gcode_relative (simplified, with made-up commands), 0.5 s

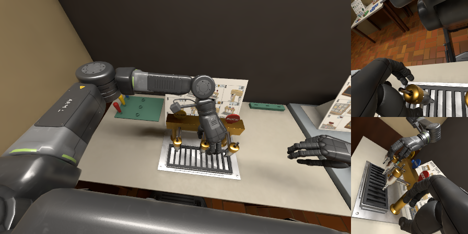R 252 -387 222, 14 38 -91, 31 86 40, 26, tips 15 26 124, 24 67 126, 7 68 126, -10 40 66, -21 39 60. L 280 -84 198, 0 0 -100, 83 56 0, 52, tips 15 -13 125, 24 -80 125, 6 -80 125, -10 -40 64, -22 -39 58. Base. Head 7 52. Camera 76 6 624, 60 8 -80, 12 -99 0

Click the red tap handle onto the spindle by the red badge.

T1 G91 G1 X0.0 Y0.0 Z0.0 A0.0 B0.0 C0.0 S26.4
T2 G91 G1 X-0.7 Y0.9 Z37.6 A0.1 B0.0 C4.2 S52.9
T2 M100 (ring) 0.0 0.2 1.8
T2 M100 (little) 0.8 0.1 1.5
